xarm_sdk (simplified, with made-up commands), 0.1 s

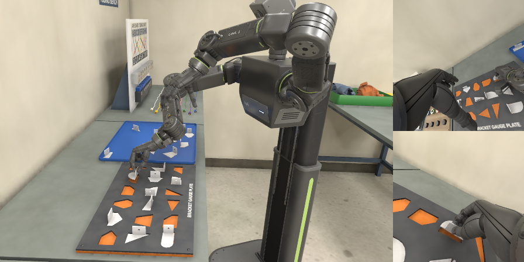R 577 -17 51, 28 22 -93, 91 -38 19, 0, tips 12 35 104, 19 46 105, 5 46 106, -9 36 47, -18 35 43. L 459 118 324, 0 0 -100, -100 0 0, 81, tips 13 10 103, 18 -89 104, 3 -90 105, -11 -90 102, -24 -88 86. Base. Camera 705 960 571, -32 -88 -35, -94 33 4
right.set_servo_cartesian([576.7, -17.4, 51.4, 168.7, -17.8, 70.6])
right.set_gripper_position(0)
right.move_thumb(12.0, 34.6, 104.3)
right.move_index(19.3, 45.6, 105.0)
right.move_middle(5.5, 45.6, 105.8)
right.move_ring(-8.5, 35.7, 46.9)
right.move_little(-18.3, 35.0, 42.6)
left.set_servo_cartesian([459.4, 117.8, 324.0, 179.9, -0.1, -89.8])
left.set_gripper_position(850)
left.move_thumb(12.6, 10.3, 103.3)
left.move_index(17.7, -89.0, 104.3)
left.move_middle(3.3, -89.5, 105.2)
left.move_ring(-10.5, -90.1, 102.1)
left.move_little(-23.7, -87.9, 85.7)
base.move(0.0, 0.0, 0.0)

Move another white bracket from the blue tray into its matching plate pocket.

right.set_servo_cartesian([576.2, -16.9, 44.7, 168.8, -17.8, 73.6])
right.move_thumb(12.4, 47.5, 99.4)
right.move_index(18.4, 40.4, 103.0)
right.move_middle(5.0, 39.3, 103.1)
right.move_ring(-8.6, 35.9, 46.6)
right.move_little(-17.8, 34.2, 43.4)
left.set_servo_cartesian([459.4, 117.6, 324.0, 179.9, 0.0, -89.8])
